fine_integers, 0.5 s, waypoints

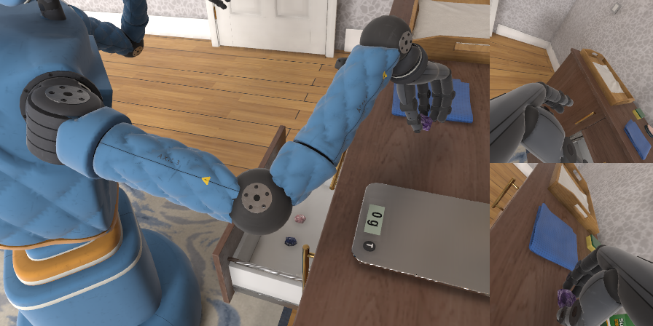R 747 -389 498, 16 -25 -96, 93 37 6, 24, tips 15 21 124, 25 61 125, 6 61 125, -13 54 121. L 552 189 607, 33 -88 -35, -84 -44 31, 96, tips 17 13 122, 29 -106 124, 6 -107 125, -18 -107 121. Camera 238 -830 950, 24 71 -66, 91 -40 -9
74697,-38910,49823,16126,23620,-1640,2379,1522,2081,12386,2478,6130,12514,560,6090,12506,-1322,5433,12111,55220,18934,60678,18859,-8825,10258,9600,1685,1262,12196,2906,-10595,12350,560,-10687,12460,-1800,-10704,12098

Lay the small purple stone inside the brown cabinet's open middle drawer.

71592,-35633,50503,16214,23551,-1607,904,1613,2994,12257,2479,5725,12386,560,5703,12327,-1353,5477,12110,55221,18978,60606,18838,-8833,10285,9600,1683,1261,12197,2905,-10594,12350,560,-10685,12460,-1799,-10704,12098
